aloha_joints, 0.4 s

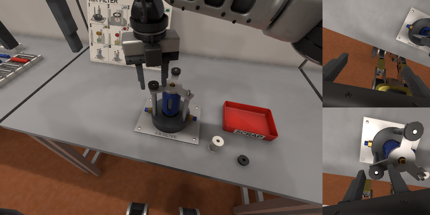R joints 97 5 -82 88 -83 100 -111, 396 52 185, 0 -1 -100, 25 -97 1, 45. L joints -15 134 43 113 -43 90 -134, 331 229 314, 0 0 -100, 0 -100 0, 110. Torso joints 401. Base. Head 5 50. Camera 117 7 419, 64 6 -77, 9 -100 0
[-0.267, 2.338, 0.752, 1.974, -0.757, 1.567, -2.340, 1.00, 1.698, 0.083, -1.425, 1.529, -1.452, 1.737, -1.930, 0.41, 0.401, 0.000, 0.000, 0.000, 0.086, 0.873]

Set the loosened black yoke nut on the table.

[-0.267, 2.338, 0.752, 1.974, -0.757, 1.567, -2.340, 1.00, 1.712, 0.088, -1.441, 1.531, -1.435, 1.724, -1.429, 0.41, 0.401, 0.000, 0.000, 0.000, 0.086, 0.871]
